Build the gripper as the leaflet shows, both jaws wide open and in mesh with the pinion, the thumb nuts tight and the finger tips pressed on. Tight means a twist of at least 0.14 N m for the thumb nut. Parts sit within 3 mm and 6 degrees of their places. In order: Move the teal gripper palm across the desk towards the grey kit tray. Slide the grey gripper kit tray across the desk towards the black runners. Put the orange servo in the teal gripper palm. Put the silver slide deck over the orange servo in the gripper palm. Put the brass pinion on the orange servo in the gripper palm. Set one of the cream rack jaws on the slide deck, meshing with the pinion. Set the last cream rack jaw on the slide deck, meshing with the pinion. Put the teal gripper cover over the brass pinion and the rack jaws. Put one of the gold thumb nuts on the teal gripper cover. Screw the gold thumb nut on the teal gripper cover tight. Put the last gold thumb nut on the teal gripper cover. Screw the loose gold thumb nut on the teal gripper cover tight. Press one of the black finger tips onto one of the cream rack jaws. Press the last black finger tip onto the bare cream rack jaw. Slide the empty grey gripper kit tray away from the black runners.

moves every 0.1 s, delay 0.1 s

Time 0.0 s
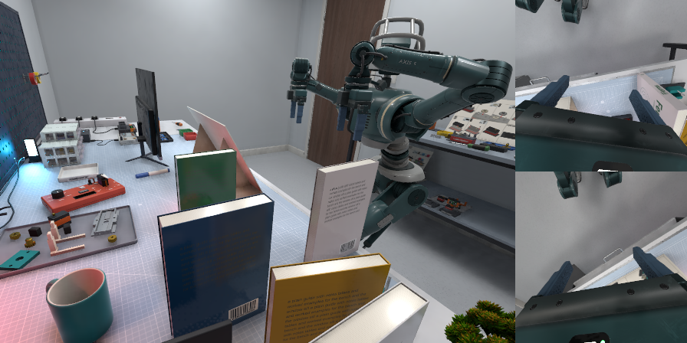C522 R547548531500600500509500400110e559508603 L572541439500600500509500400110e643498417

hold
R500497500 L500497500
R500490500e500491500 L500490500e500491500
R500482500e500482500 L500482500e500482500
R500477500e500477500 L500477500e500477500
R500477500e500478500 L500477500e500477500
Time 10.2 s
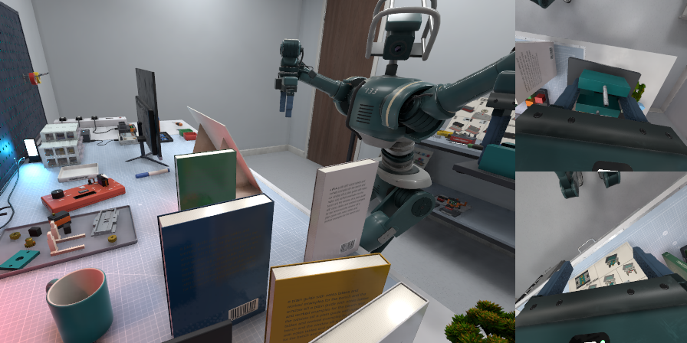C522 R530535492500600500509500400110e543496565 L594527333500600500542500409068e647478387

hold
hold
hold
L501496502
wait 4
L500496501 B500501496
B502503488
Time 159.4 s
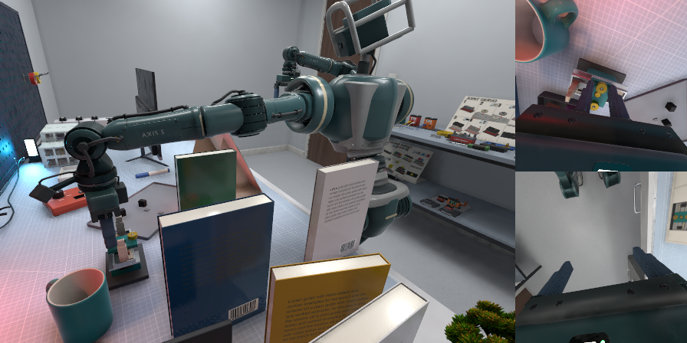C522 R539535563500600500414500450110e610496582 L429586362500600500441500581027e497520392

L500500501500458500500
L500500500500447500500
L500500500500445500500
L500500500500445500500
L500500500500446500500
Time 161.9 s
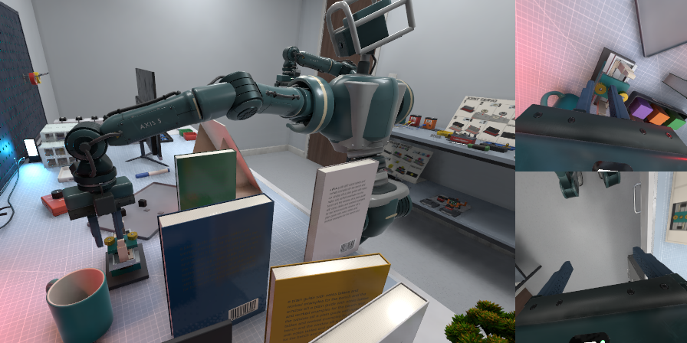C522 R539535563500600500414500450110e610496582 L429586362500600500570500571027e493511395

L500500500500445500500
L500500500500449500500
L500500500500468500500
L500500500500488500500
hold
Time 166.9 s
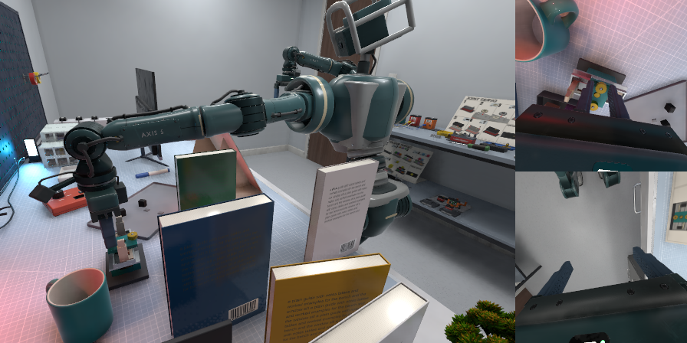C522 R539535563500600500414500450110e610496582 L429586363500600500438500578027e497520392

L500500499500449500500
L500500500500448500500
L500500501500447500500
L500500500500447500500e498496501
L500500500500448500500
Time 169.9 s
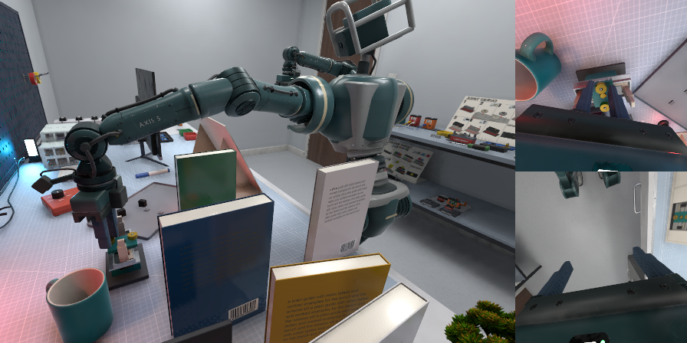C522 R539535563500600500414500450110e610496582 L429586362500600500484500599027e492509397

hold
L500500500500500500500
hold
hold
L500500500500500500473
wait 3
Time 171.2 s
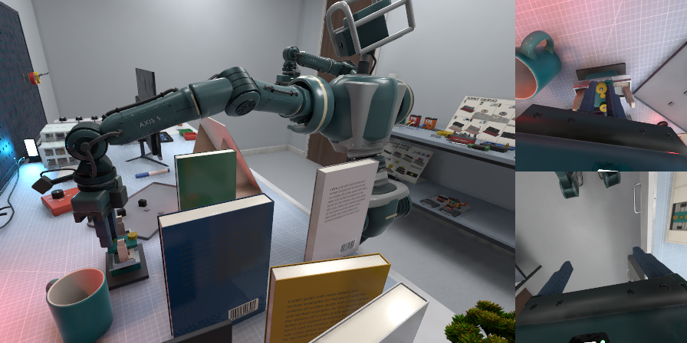C522 R539535563500600500414500450110e610496582 L429586362500600500492500600019e492509397

L500502501500552500500e502503497
L499502501500554500500
L500502501501554500500
L500502502501554500500
L500502502501554500500
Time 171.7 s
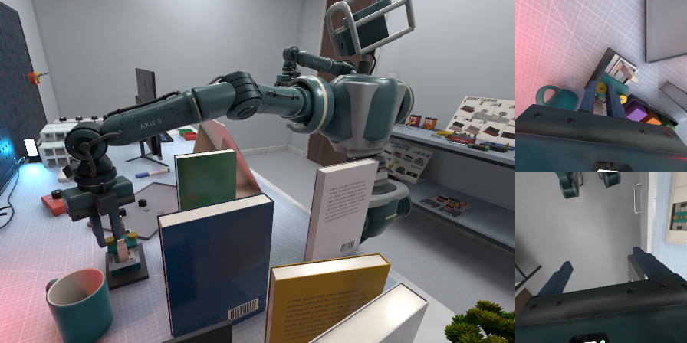C522 R539535563500600500414500450110e610496582 L429586362500600500575500566019e493511395

L500502502501554500500e501504498
L500502502501554500500
L500502502500554500500
L500502502500554500500
L500502502501554500500
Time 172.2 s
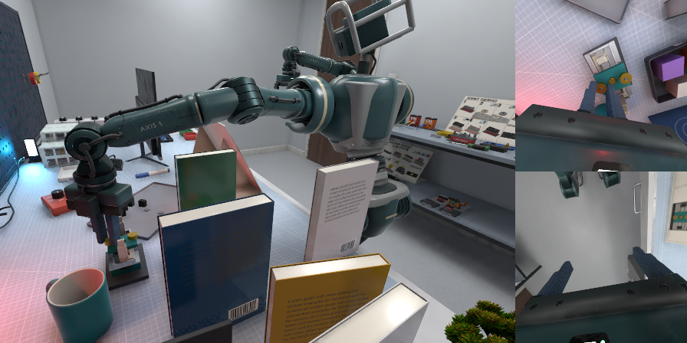C522 R539535563500600500414500450110e610496582 L428586362500600500597500474019e495513394

L501502502501553499500
L501501502500553499500e500502499
L501501502500554499500
L501501502500555499500
L501501502500554499500
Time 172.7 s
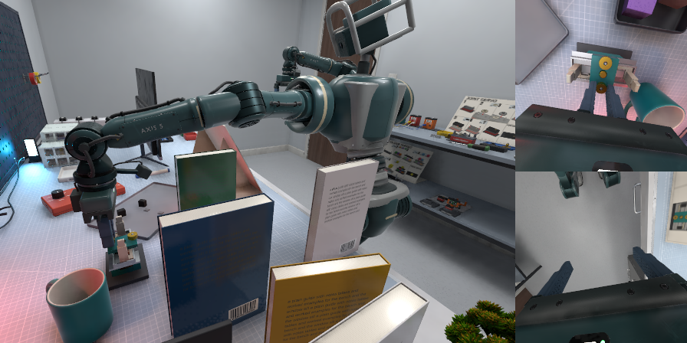C522 R539535563500600500414500450110e610496582 L428586362500600500531500405019e496515393

L501501501500554499500
L501501501500554499500
L501501501500554500500e500501499
L501501501500554500500
L500501501500554499500
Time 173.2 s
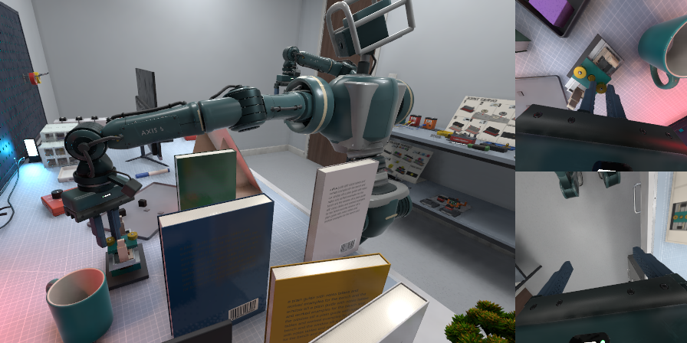C522 R539535563500600500414500450110e610496582 L428586363500600500438500421019e497517392

L500501501500555499500
L500501500500555500500
L500501500500554500500
L500501500500551500500
L500501500500532500500
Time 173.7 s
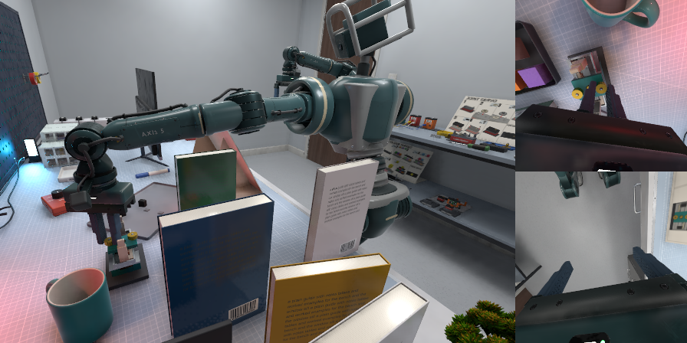C522 R539535563500600500414500450110e610496582 L429586363500600500400500509020e497519392

L500501500500512500500
L500501500500503500500
hold
hold
L500501500500522500500
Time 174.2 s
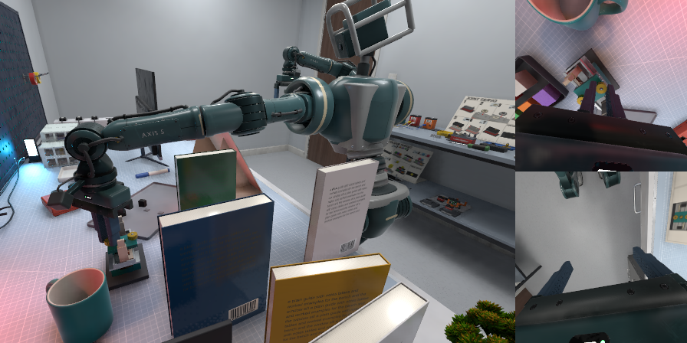C522 R539535563500600500414500450110e610496582 L429586363500600500407500536019e497520392

L500501500500540500500
L499501500500531500500
L499501500500512500500
hold
hold
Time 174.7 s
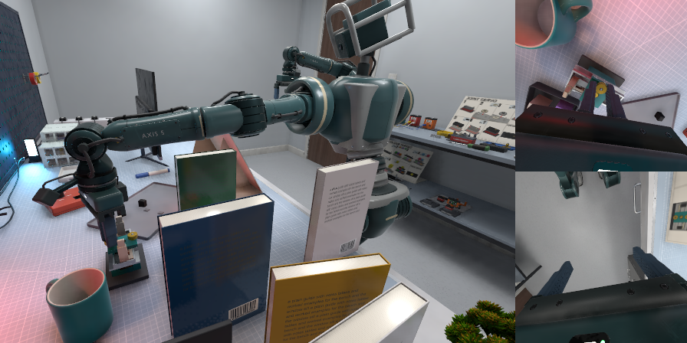C522 R539535563500600500414500450110e610496582 L429586362500600500428500569019e497521392

hold
L500501500500500500515
L500501500500500500511
hold
L500500500
L500494500
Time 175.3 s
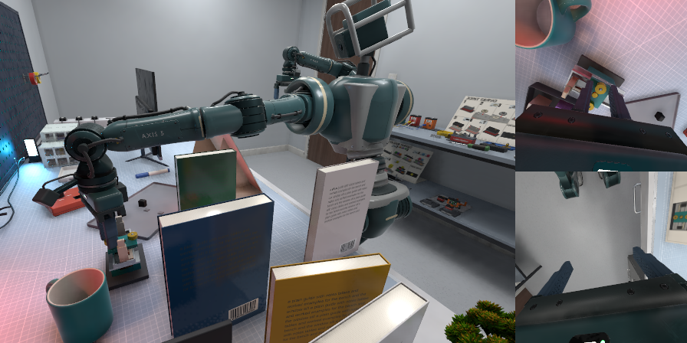C522 R539535563500600500414500450110e610496582 L429587363500600500428500569030e497521392

L500483500
L498471504
L494462513
L487464526
L481475539
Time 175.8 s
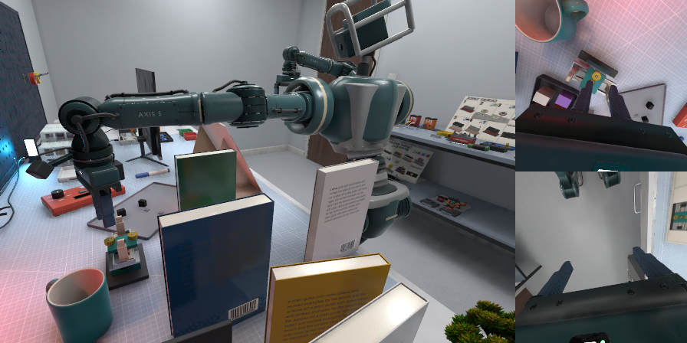C522 R539535563500600500414500450110e610496582 L427573366500600499428500569030e497516392

L478489548499501499500
L477500551
L478508552e481501515
L479515550e482503516
L483523548
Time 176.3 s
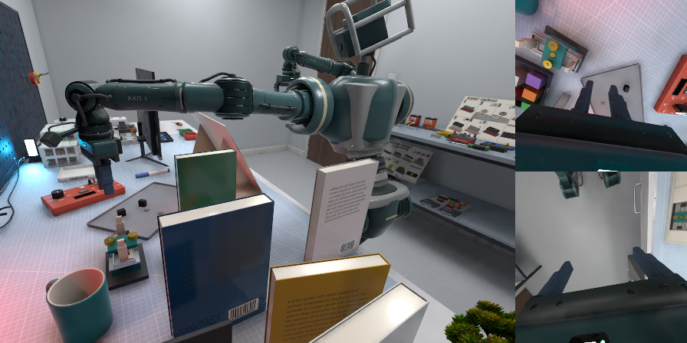C522 R539535563500600500414500450110e610496582 L415571392501600498428502570030e490513398

L485529546501500500500
L488534541501500501500
L490538536
L493536527501500501500
L497530514
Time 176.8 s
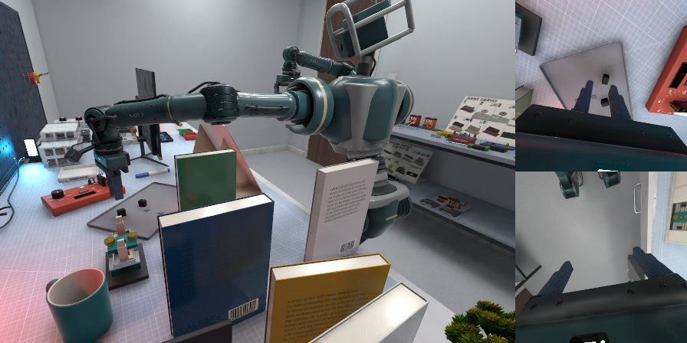C522 R539535563500600500414500450110e610496582 L407588413500600499428501570030e481517406

L499519504
L500508500
L500502500
hold
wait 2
L501507500
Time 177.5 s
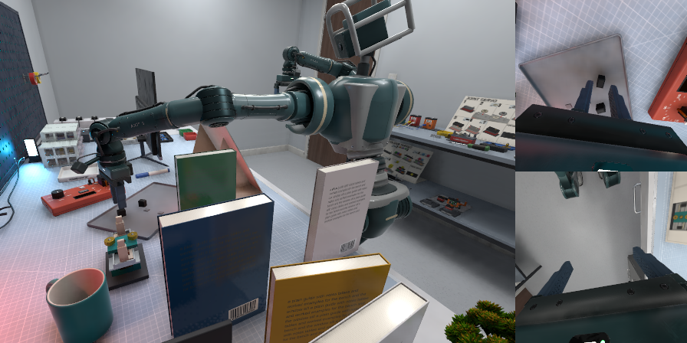C522 R539535563500600500414500450110e610496582 L407595416500600500428500569030e478519409

L502514501
L501516501
L500514500
L500508499
L500503499
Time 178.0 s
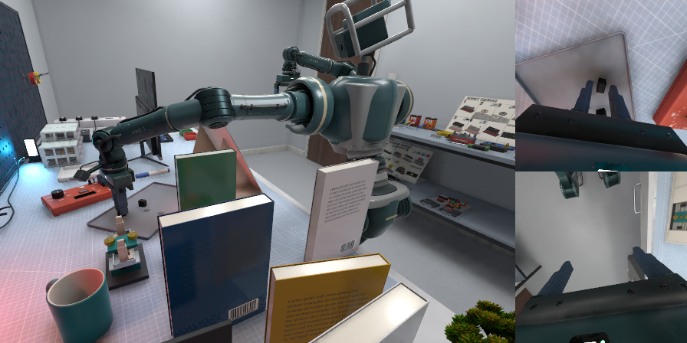C522 R539535563500600500414500450110e610496582 L407601416500600500428500569030e477520410

hold
hold
L500500501500500500470
hold
hold
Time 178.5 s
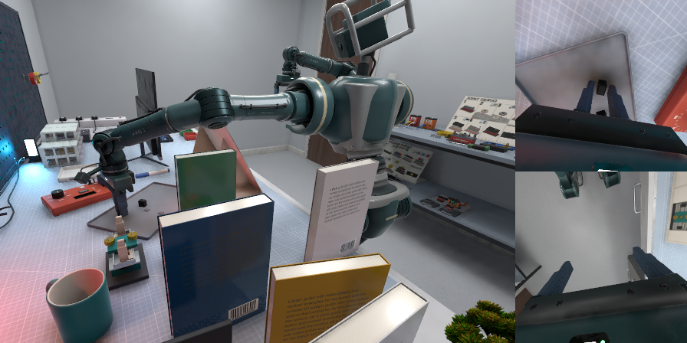C522 R539535563500600500414500450110e610496582 L407602416500600500428500569021e477520410

hold
hold
hold
L500498499
L500489499
L501478497
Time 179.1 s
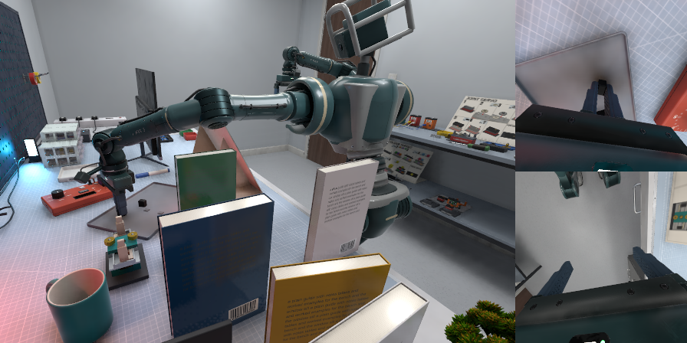C522 R539535563500600500414500450110e610496582 L407601416500600500428500570013e477520410

L505467489502503501500
L510461480503505503500
L514462471504507504500
L516466465504508504500
L517469462503508503500
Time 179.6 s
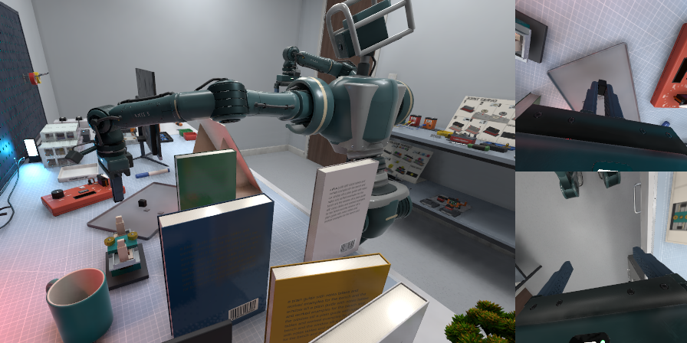C522 R539535563500600500414500450110e610496582 L412583406495600504434494575013e486515401

L519472461501508501500
L520474459498509499500
L521477457496509497500
L521488457495508496500
L520501460496507496500
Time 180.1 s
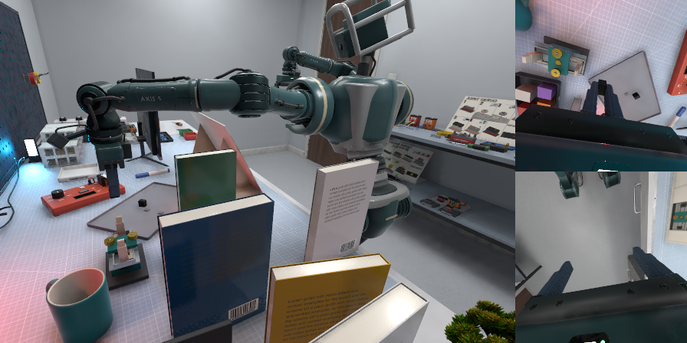C522 R539535563500600500414500450110e610496582 L423569384496600503447495585013e499510392

L513513474497506497500
L506518489
L502513498
L500504500500501500500
hold
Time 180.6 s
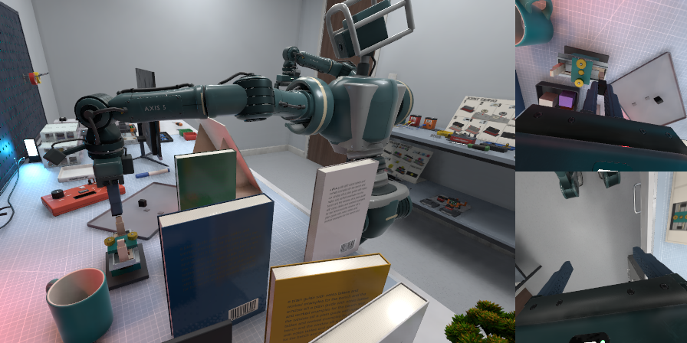C522 R539535563500600500414500450110e610496582 L428575375500600500453500588013e501511390

hold
hold
L501501501500499500500
L501503502
L501505501500499500500
L500506500
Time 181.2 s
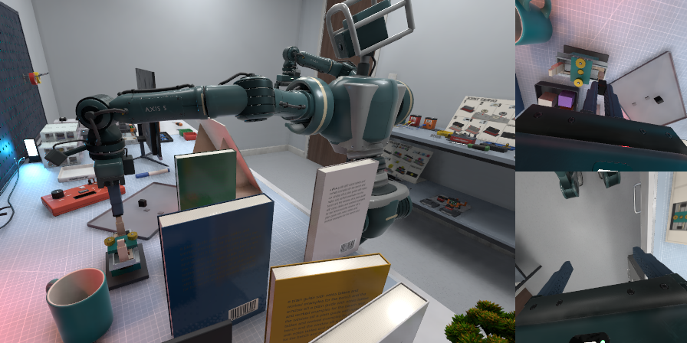C522 R539535563500600500414500450110e610496582 L429576376500600500453500588013e501511390

L500506500
L500506500
hold
hold
hold
L500506500
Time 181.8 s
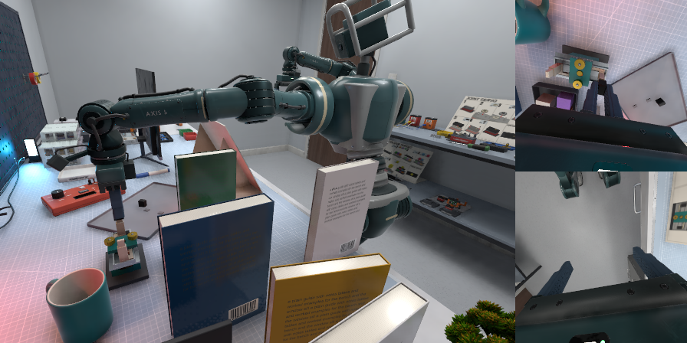C522 R539535563500600500414500450110e610496582 L429578375500600500452500588013e501512390

L500510500
L500511500
L500511500500500500500
hold
hold
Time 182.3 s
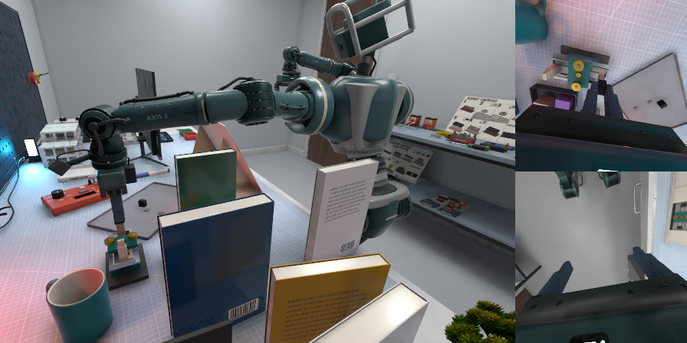C522 R539535563500600500414499450110e610496582 L429580375499600500452500588013e501514390

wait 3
L499505500
L499502500
L499499501
L499497501
L500497500
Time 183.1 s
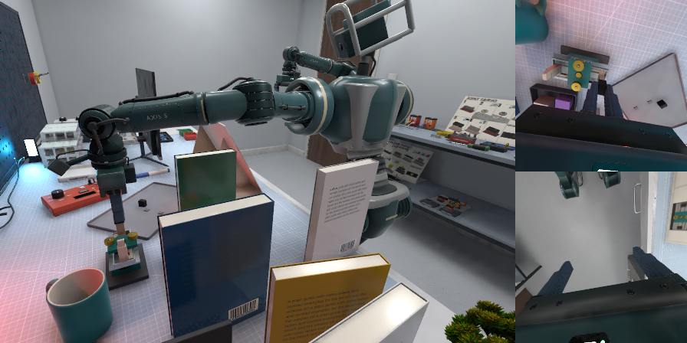C522 R539535563500600500414500450110e610496582 L429580376500600500452500588013e501513390

hold
hold
hold
hold
L500502501
L500506501
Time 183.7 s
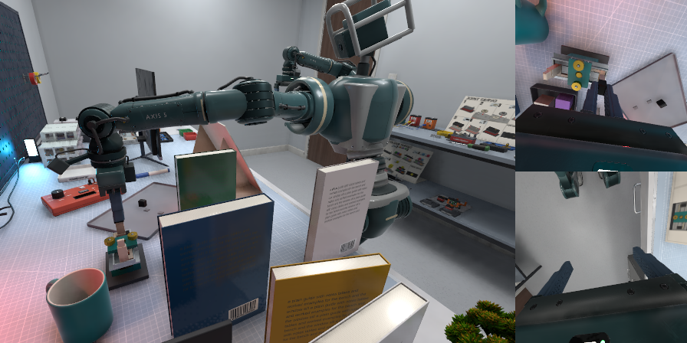C522 R539535563500600500414500450110e610496582 L428580375500600500452500588013e501513390

hold
hold
hold
L500504500500500500522
hold
hold
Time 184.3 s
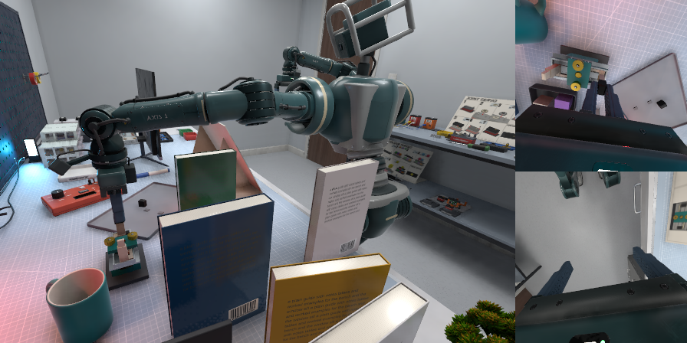C522 R539535563500600500414500450110e610496582 L429581376499600500452500588019e501514390

hold
hold
hold
L500494500
L500483500
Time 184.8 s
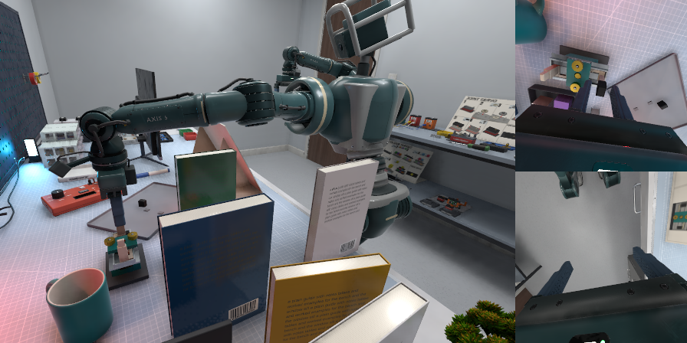C522 R539535563500600500414500450110e610496582 L428581376499600500452500588035e501514390

L497474507500495500500
L492468521500488500500
L487473536500484500500
L484484546500482500500
L484498550500481500500
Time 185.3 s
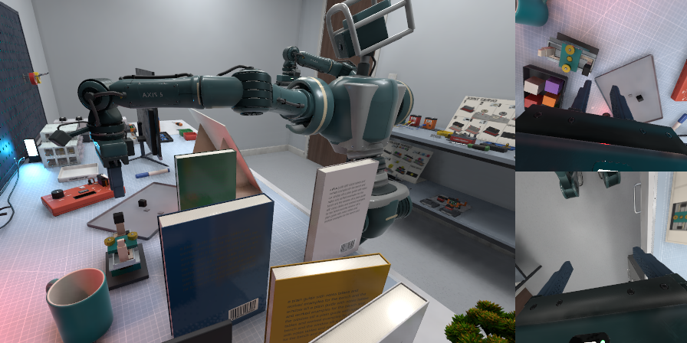C522 R539535563500600500414500450110e610496582 L424568386499600500437500578035e500508392

L487509551500481500500
L491517550500482500500
L494521548500482500500e486501511
L496524545501482500500
L497528543501481500500
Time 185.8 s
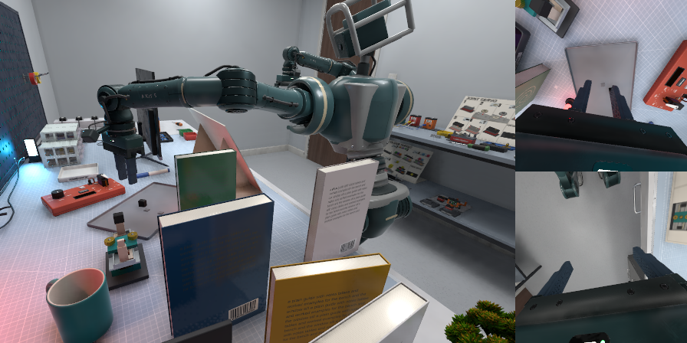C522 R539535563500600500414500450110e610496582 L418574413499600499415500552035e492508397

L497532539501481500500
L497536534501482500500
L498535525501485500500
L499529513500490500500
L499518504500495500500
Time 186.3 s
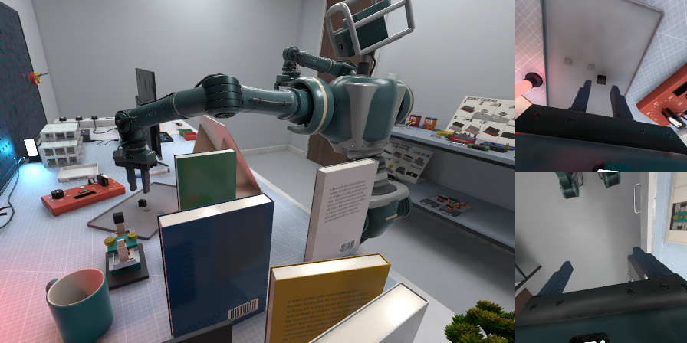C522 R539535563500600500414500450110e610496582 L416592430500600500403500523035e483512404

L500508501
hold
hold
hold
hold
L500506500500499500500
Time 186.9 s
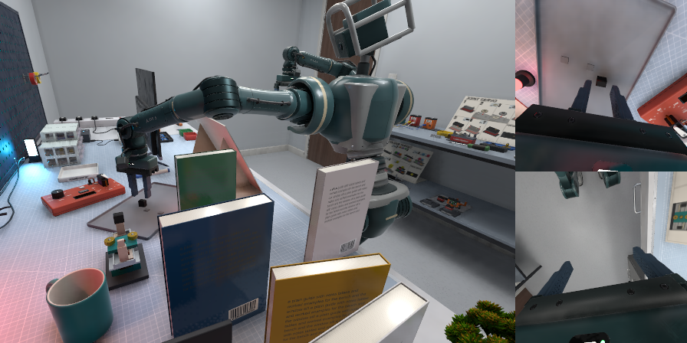C522 R539535563500600500414500450110e610496582 L416595431500600500402500521035e482514406

L501513499
L501516500500499500500
L500514500
L500508501
L500503500
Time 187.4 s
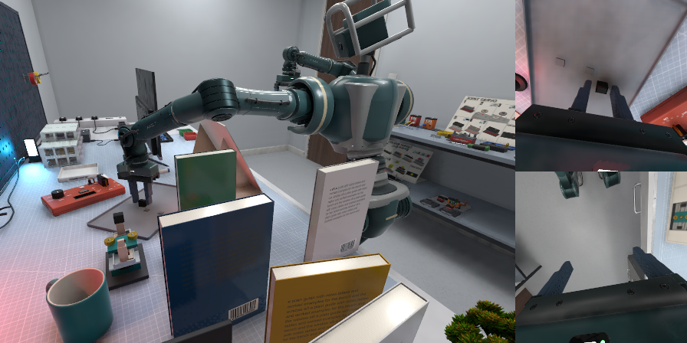C522 R539535563500600500414500450110e610496582 L416602431500600500402500519035e480515407

hold
hold
L500500500500500500465
hold
hold
hold
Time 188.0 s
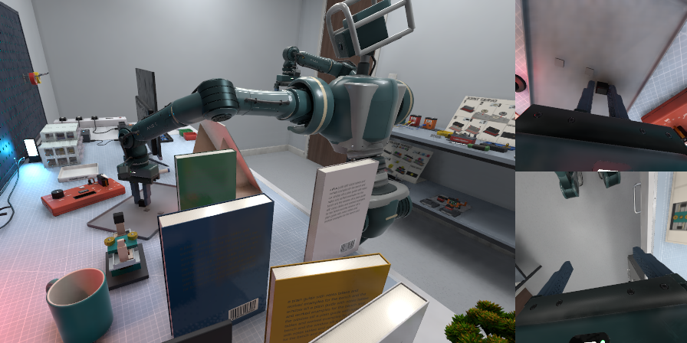C522 R539535563500600500414500450110e610496582 L416602431500600500402500519020e480515407

hold
hold
L500498500
L500490500500499500500
L501481498500498500500
L504473487500495500500
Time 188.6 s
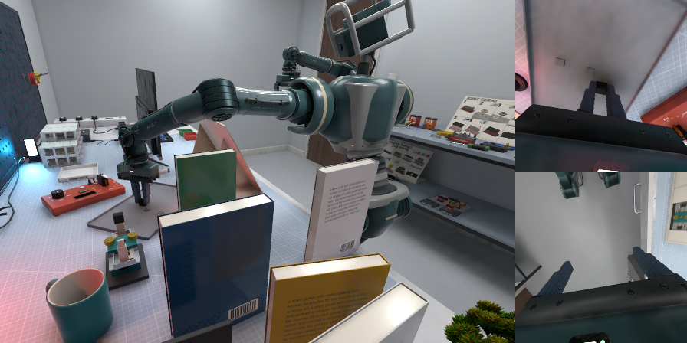C522 R539535563500600500414500450110e610496582 L416600431500600500402500519020e481514407

L506469474500491500500
L508470463501489499500
L509474457501488499500
L510477454501488499500
L510478454501488499500
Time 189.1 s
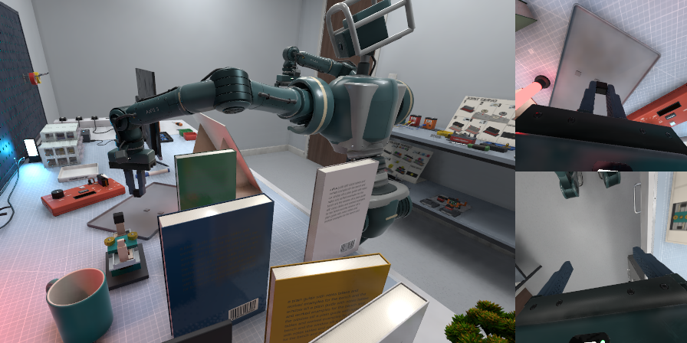C522 R539535563500600500414500450110e610496582 L420585416500600501400500503020e490508399

L510478454500489499500
L510479454500489499500
L510479455500488500500
L511480454499488500500
L512482453499488500500
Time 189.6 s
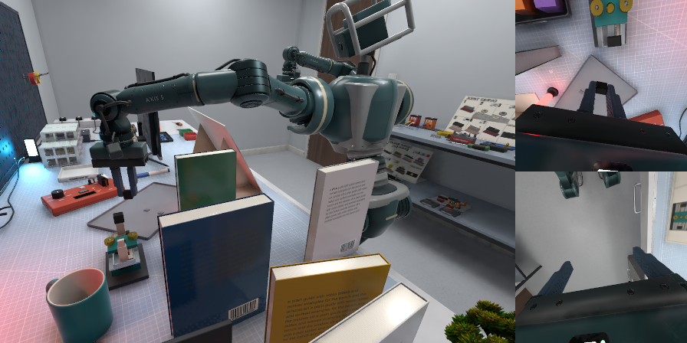C522 R539535563500600500414500450110e610496582 L426574392501600502402501481020e499504393

L512486452499489500500
L515491451499489500500
L518496452499489500500
L518504456499489501500
L516512462499490500500
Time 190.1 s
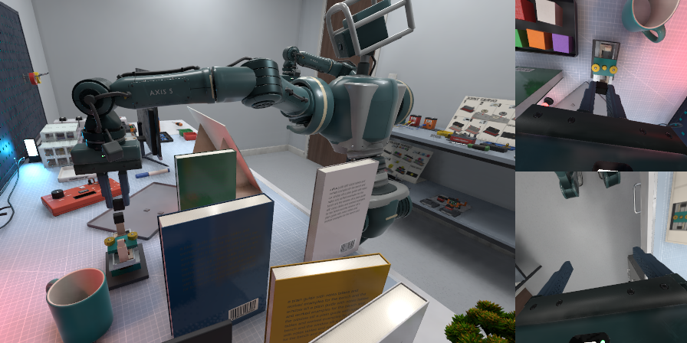C522 R539535563500600500414500450110e610496582 L434567366500600501408501461020e505504390

L509518477499494500500
L503518490
L500511498
L500504500
hold
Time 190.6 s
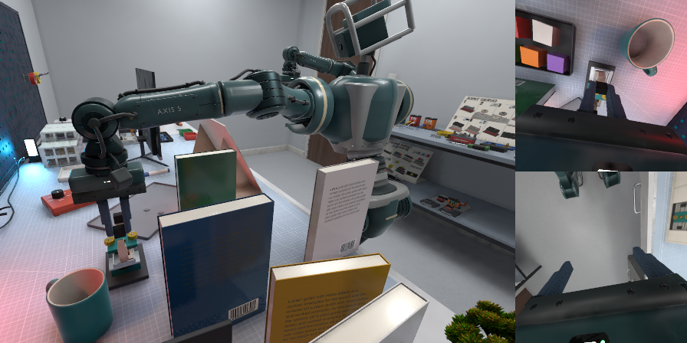C522 R539535563500600500414500450110e610496582 L439574355500600500412500452020e506509388

hold
hold
L500502500
L500504500
L499506500
L499506500
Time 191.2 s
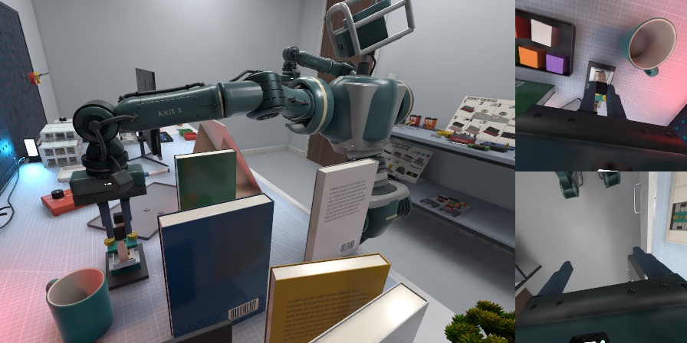C522 R539535563500600500414500450110e610496582 L439576355500600500412500452020e506510388

L500506500
L500507500
L499508501
L499506501
hold
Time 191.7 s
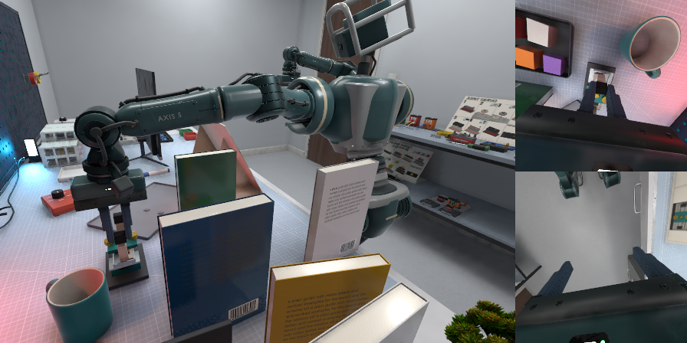C522 R539535563500600500414500450110e610496582 L439578355500600500412500452020e506511388

hold
L499505500
L499509500
L499511500
L499511500
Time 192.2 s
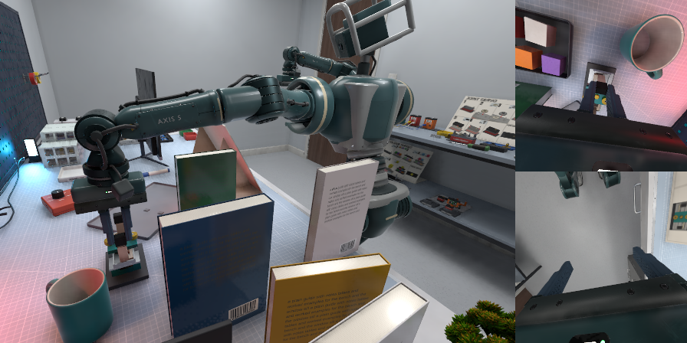C522 R539535563500600500414500450110e610496582 L439579355500600500412500452020e505512388

L499509500
hold
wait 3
L499506500
L499504500
L499501500
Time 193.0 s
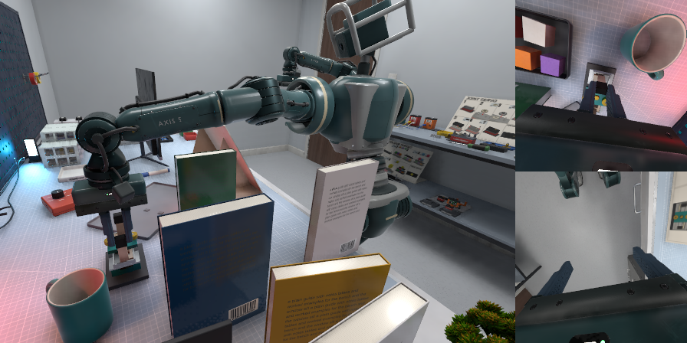C522 R539535563500600500414499450110e610496582 L439580355500600500412500452020e505512388

L500498500
hold
hold
hold
hold
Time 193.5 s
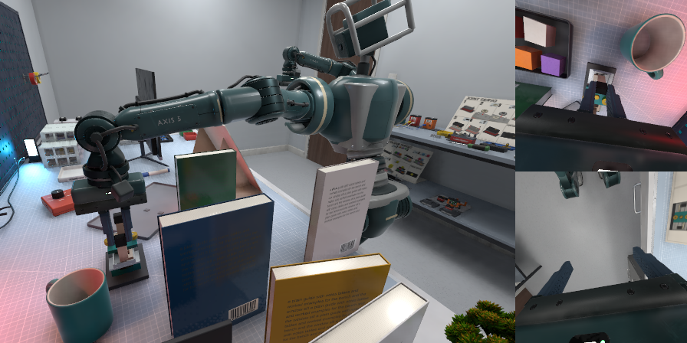C522 R539535563500600500414500450110e610496582 L439580355500600500412500452020e506512388

hold
L500503499
L500506499
L500505500
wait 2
L500505500500501499515
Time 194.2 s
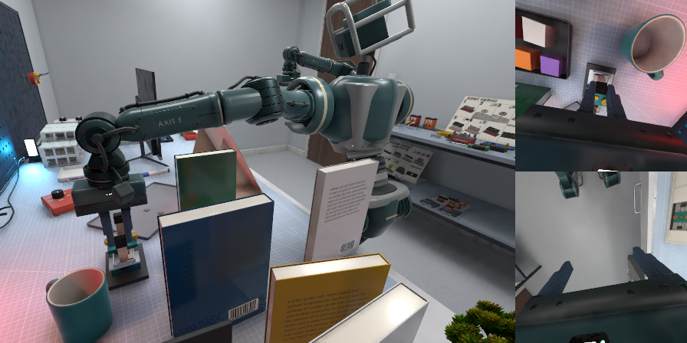C522 R539535563500600500414500450110e610496582 L439580355500600500412500452020e506512388

L500505500500501500511
L499505500500500500500
hold
L500492500e499493502
L501481499
